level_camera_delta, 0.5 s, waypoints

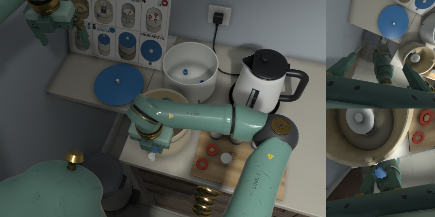R -72 789 328, 1 100 -1, 95 -1 -31, 27. L -299 566 549, 0 100 0, 99 0 -14, 110. Camera 919, -5 86 50, 100 6 0

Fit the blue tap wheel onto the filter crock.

R486514504500499501473 L501500500500500500500
